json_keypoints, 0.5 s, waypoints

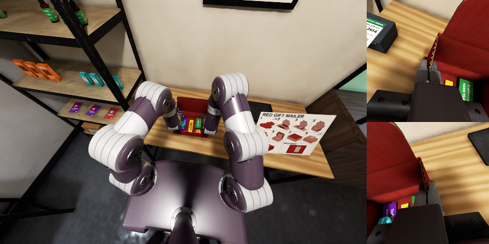R 508 -105 170, 82 -8 -57, -12 -99 -3, 7. L 509 116 169, 81 7 -58, 11 -99 3, 6. Base. Camera 10 9 833, 53 7 -85, 12 -99 0
{"right": {"points": [409.9, -95.4, 237.8, 510.0, -92.0, 170.4, 506.8, -118.3, 169.5]}, "left": {"points": [411.2, 107.8, 238.4, 510.3, 103.2, 169.6, 507.4, 129.2, 168.7]}, "base": [0.0, 0.0, 0.000]}

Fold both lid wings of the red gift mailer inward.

{"right": {"points": [360.0, -99.0, 150.4, 478.5, -95.1, 129.3, 477.2, -115.5, 128.2]}, "left": {"points": [361.3, 112.0, 149.3, 479.7, 107.5, 128.1, 478.6, 127.4, 127.0]}, "base": [0.0, -0.1, 0.000]}
